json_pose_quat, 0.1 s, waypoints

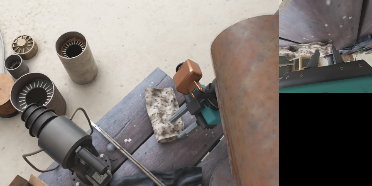R 773 -888 630, 30 -67 -68, 91 41 0, 41. Camera 1113 -912 1555, -43 -8 -90, 0 100 -9
{"arm": {"position": [0.773, -0.888, 0.630], "rotation": [0.334, 0.497, 0.771, -0.216], "gripper": 0.041}}

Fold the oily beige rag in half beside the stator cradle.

{"arm": {"position": [0.759, -0.887, 0.647], "rotation": [0.340, 0.457, 0.798, -0.197]}}
